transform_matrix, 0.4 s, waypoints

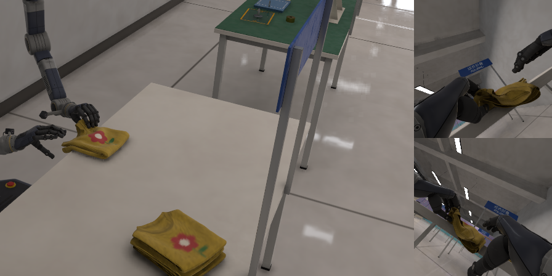R 425 -111 -2, 84 39 -39, 35 17 92, 96, tips 15 -9 124, 21 102 125, 4 102 125, -12 103 122, -28 100 105. L 468 24 17, 83 -40 -39, -35 17 -92, 4, tips 16 -41 123, 21 -61 125, 4 -60 125, -13 -56 122, -28 -56 109. Base. Camera 1479 -1483 1051, -29 82 -50, 91 39 11
right matrix: -0.424 0.349 0.836 0.425 0.906 0.165 0.390 -0.111 -0.002 0.922 -0.387 -0.002; gripper: 0.096; thumb: 0.015 -0.009 0.124; index: 0.021 0.102 0.125; middle: 0.004 0.102 0.125; ring: -0.012 0.103 0.122; little: -0.028 0.100 0.105
left matrix: -0.431 -0.353 0.830 0.468 -0.902 0.167 -0.397 0.024 0.002 -0.921 -0.391 0.017; gripper: 0.004; thumb: 0.016 -0.041 0.123; index: 0.021 -0.061 0.125; middle: 0.004 -0.060 0.125; ring: -0.013 -0.056 0.122; little: -0.028 -0.056 0.109
base: 0.000 0.000 0.000

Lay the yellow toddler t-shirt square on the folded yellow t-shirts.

right matrix: -0.423 0.350 0.836 0.492 0.906 0.165 0.389 -0.086 -0.002 0.922 -0.387 0.000; thumb: 0.015 -0.008 0.124; little: -0.028 0.102 0.104
left matrix: -0.431 -0.354 0.830 0.468 -0.902 0.166 -0.397 0.024 0.003 -0.920 -0.391 0.017; gripper: 0.000; thumb: 0.019 -0.066 0.111; index: 0.020 -0.042 0.118; middle: 0.005 -0.053 0.121; ring: -0.013 -0.054 0.121
